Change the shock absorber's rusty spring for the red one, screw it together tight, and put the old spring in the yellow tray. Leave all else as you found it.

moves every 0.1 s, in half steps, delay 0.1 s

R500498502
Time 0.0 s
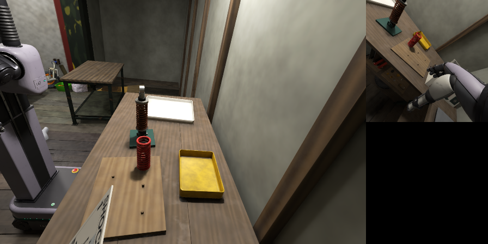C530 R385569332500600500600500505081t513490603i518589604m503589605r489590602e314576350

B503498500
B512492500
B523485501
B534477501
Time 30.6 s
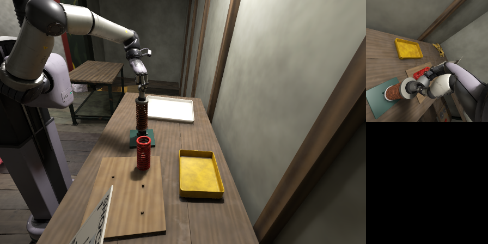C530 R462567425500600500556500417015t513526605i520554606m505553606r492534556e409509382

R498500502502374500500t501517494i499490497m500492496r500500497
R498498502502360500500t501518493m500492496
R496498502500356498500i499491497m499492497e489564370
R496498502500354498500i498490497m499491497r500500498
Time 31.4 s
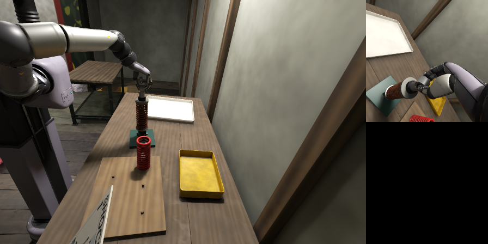C530 R462567425499600499591502542010t513529604i520552605m505551605r492534551e406524349

R496498500502354500500
R496498500502352500500r500501498e559564518
R496498500502352502500
R496498500502350502500
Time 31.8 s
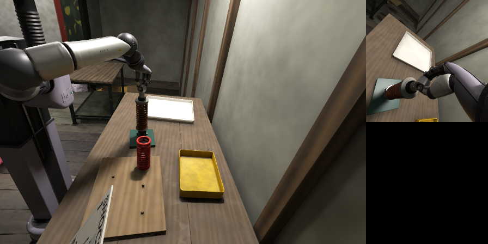C530 R463567425500600498535502594010t513529604i520552605m506551605r492534549e412536346

R496498500502358504500
R496498500502394504500t500517493r500501499
R496498500502436504500
hold
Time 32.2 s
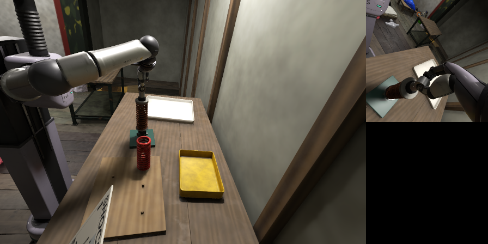C530 R463567425500600499462501593010t514529604i520552605m506551605r492535548e422541356

hold
hold
hold
R498498500498504500500t500513496i499492498m499492497e500506498
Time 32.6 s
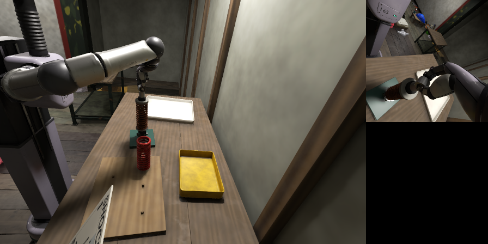C530 R463567425500600500451500587010t513529603i520552605m506551605r492536547e424541358

R498498500498510500500t500504499i499497499m499497499
R496498500498514500500t500499500i500501500m500501500
R498498500498520500500t500498500i500502500m500502500
R498498500498540500500t500497500i500503500m501503500
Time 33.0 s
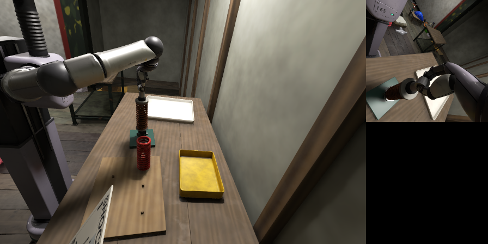C530 R463567425500600500455500589013t513527604i520553605m506553605r492536547e424542358

R498498500500566500500t500496500i500504500m500504500
R496498500500600500500t500488500i500512500m500513499r500499504
R496498500500624500500t500485501i500514500m500518499r500498505e437474434
R498498502500640500500m499515499r500498505
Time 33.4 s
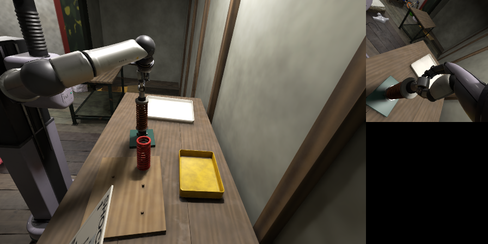C530 R463567425500600498491501600030t512519604i520561606m506562605r492535549e419540352

R498496504502646498500t500493500m499506500r500499505
R496496506504648498500t500497500m499499501e443436488
R496496506504648498500
R498496504504650498500m500498500
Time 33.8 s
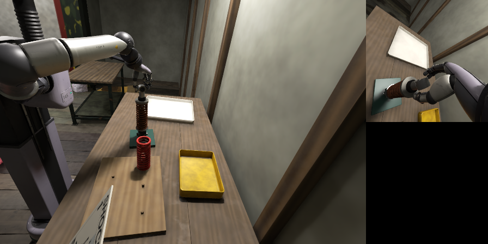C530 R462567425499600498564502577048t512510605i520569605m506571605r492533555e409533345

R500496502502650498500e479410568
R502496502502652496500
R502498502502652496500e500420614
R502498502500654496500
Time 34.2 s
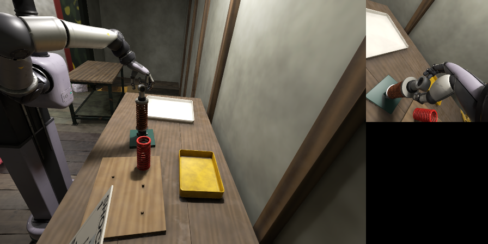C530 R462567425498600500600502508048t512509605i520569605m506570605r492533555e405519354

R500498502500654496500e514448637
R498498502498652496500
R498498504498644498500
R498498504498606498500e521496593
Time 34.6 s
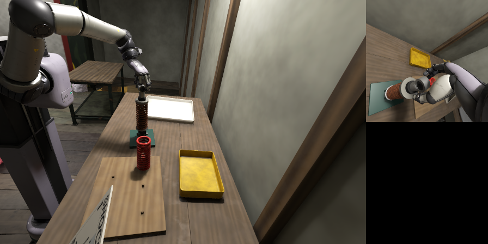C530 R462567425499600501574502432048t512509605i520569605m506570605r492533555e406510374

hold
R496498502
hold
hold
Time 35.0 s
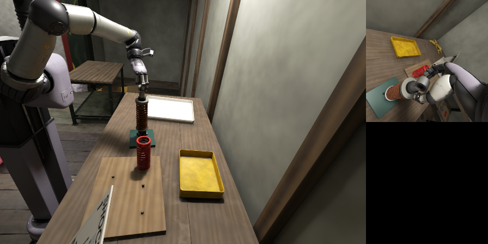C530 R462567426500600501545500411048t512509605i520569605m506570605r492533555e409509385

hold
R500500502500496500500t500504500i500496500m500496500
R500500500500490500500t500511500i500488500m500488500
R500498500500486500500t500512500i500488500
R500498500500484500500t500511500i500487500m500488500
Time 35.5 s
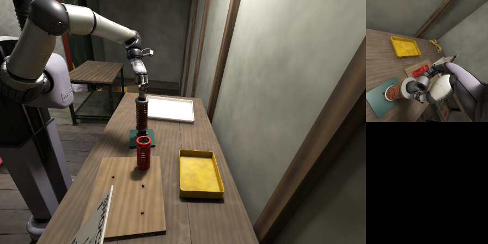C530 R462567426500600501546500411040t512513605i520565605m506565605r492533555e409509385

R498498500500482500500t500511500i499494500m500489500
R498498502500474500500t500504500i499494500m500495500
R498498502500450500500t500504500i500499500m500495500
R498498502500424500500t500504499i500496499m500498499e487506433
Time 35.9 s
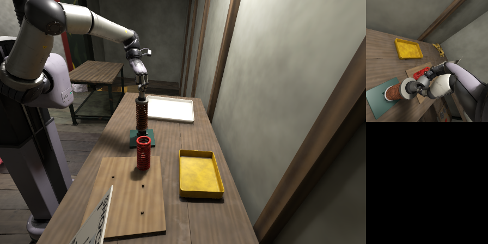C530 R462567425500600501555501416016t512525605i520554606m506553606r492533555e408509383

R498498502500396500500t501512496i499493498m499495498r500501498
R498498502500376500500t501515495i499491497m499494497r500500497e488532383
R498498502500362500500m499493497
R498498502500358500500t501514495i499490497m500491496r500500498
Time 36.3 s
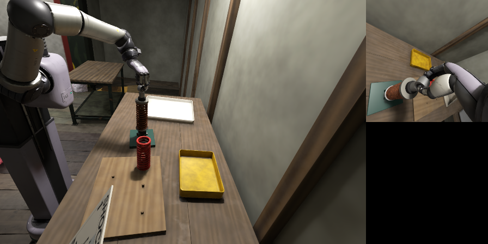C530 R462567425499600501587501451012t513528604i520553606m505552605r492534553e406510371

R496498502500356498500t501515495r500500498e498580382
R496498502500356498500t501517494i498489497m500490496r500500498
R496498502502354498500t501518493i498488496r500500498
R496498500502354498500t501518493m499489496r500500498
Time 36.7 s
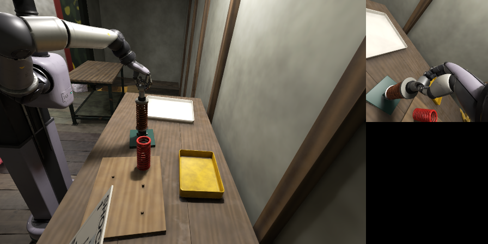C530 R462567425498600500597502526011t513529604i520552606m506551605r492534551e405521352

R496498500502354500500m499489495r500500498e538584467
R498498500502356500500r500501498
R498498500502356500500
R498498500502354502500e567552543
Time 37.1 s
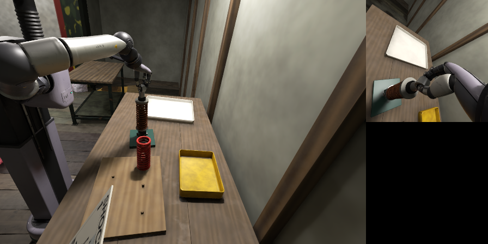C530 R463567425499600498551502586010t513529604i520552606m506551605r492534548e410534345

R498498500502352502500
R498498500502358502500r500501499
R498498500502396502500
R498498500502438504500
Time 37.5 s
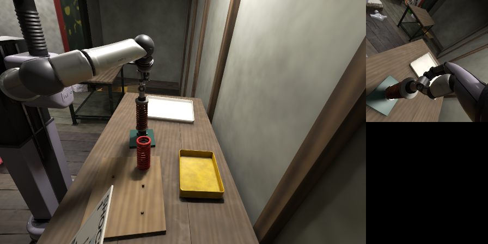C530 R463567425501600498476502597010t514529604i520552606m506551605r492535548e420540353

hold
hold
hold
hold
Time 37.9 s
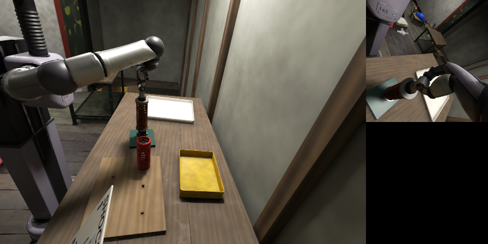C530 R463567425500600500452500587010t514529604i520552606m506551605r492536547e424541358

R498498500498504500500t499513495i498491497m499492496
R498498498498510500500t500505499i499497499m499497499
R498496498498514500500t500499500i500501500m500501500
R498496500498520500500t500498500i500502500m500502500
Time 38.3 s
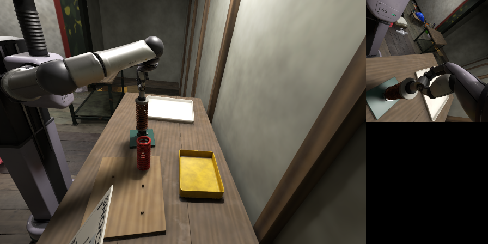C530 R463567425500600500453500588012t513528604i520553606m506552605r492536547e424541358

R498498500498540502500t501497500i500503500m501503500e482500473
R496498500498566502500t501496500i500504500m500503500
R496498502498600500500t500488500i500511499m500511499r500499504
R496498502500624500500t499484500i500514499m499517498e437472436
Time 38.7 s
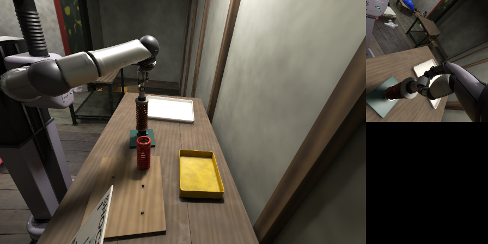C530 R463567425500600499476501597020t514524604i520557606m507557606r492536547e421541354

R498500502502640500500m499517498r500499505
R496498504502646500500i500506500m499507500r500499505e435450463
R496498504504650498500m499499501
R496496506504650498500
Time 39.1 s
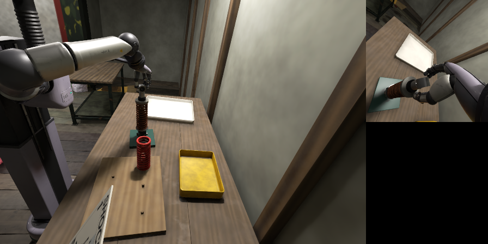C530 R462567424499600498547503588049t513510604i520570605m505573604r492534553e411535346

R498498506504650498500r500500501e463412545
R500498504502652498500m500499500r500500501
R502498502502654496500e489410597
R502496502500654496500
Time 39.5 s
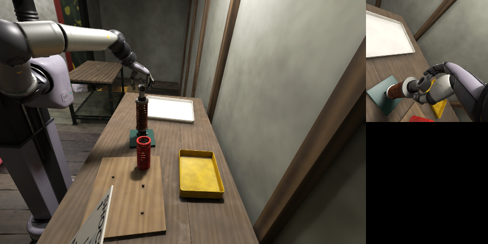C530 R462567425497600500596503527048t513509604i520570605m505570605r492534555e405522351

R502496500500654496500
R502496500498654496500e512448640
R500496502498654496500
R498496502498646498500e525488629
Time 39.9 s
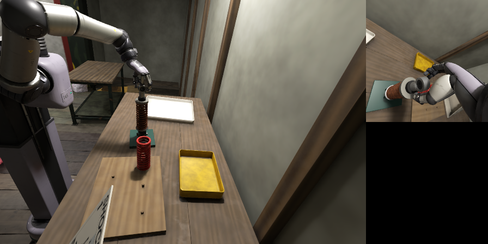C530 R462567425499600501585502447048t513509604i520570605m505570605r492534555e405510369

R496498504498606498500
R496498504498562498500
hold
hold
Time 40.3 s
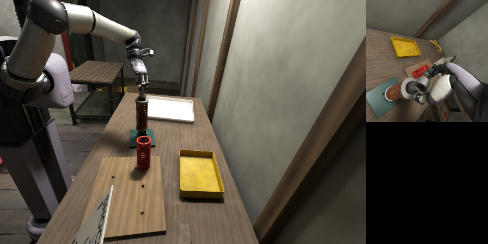C530 R462567425500600501544500410048t513509604i520570605m505570605r492534555e408508385

hold
hold
R498500500500494500500t500505500i500495500m500496500
R498500500500490500500t500512500i500488500m500488500
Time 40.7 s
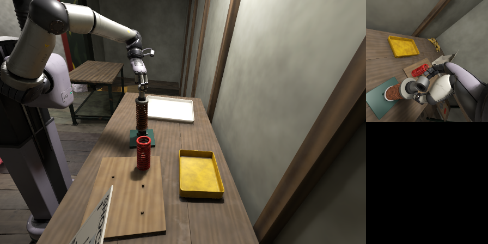C530 R462567425500600500542500409048t513509604i520570605m505570605r492534555e408508387

R498498500500486500500t500512500i500488500m500488500
R500498502500484500500t500511500i500488500m500488500
R500498502500480500500t500509500i500489500m500489500
R498500502500474500500t500508500i500495500m500495500
